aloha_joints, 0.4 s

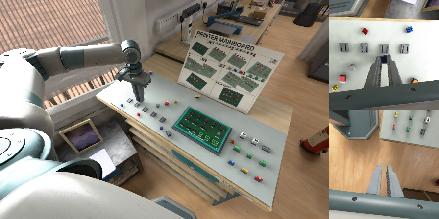R joints 109 74 -83 143 -66 101 -9, 343 -340 1088, 0 0 -100, 99 -16 0, 13. L joints 70 64 -77 113 -100 89 -131, 527 379 880, 0 0 -100, -1 100 0, 15. Torso joints 705. Base. Camera 123 34 1425, 56 28 -78, 45 -90 0
[1.220, 1.116, -1.340, 1.979, -1.748, 1.548, -2.285, 0.11, 1.903, 1.290, -1.447, 2.501, -1.155, 1.758, -0.157, 0.10, 0.705, 0.000, 0.000, 0.000]

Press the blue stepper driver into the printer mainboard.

[1.279, 0.962, -1.322, 2.022, -1.721, 1.645, -2.141, 0.00, 1.902, 1.289, -1.447, 2.500, -1.156, 1.757, -0.157, 0.10, 0.705, 0.000, 0.000, 0.000]
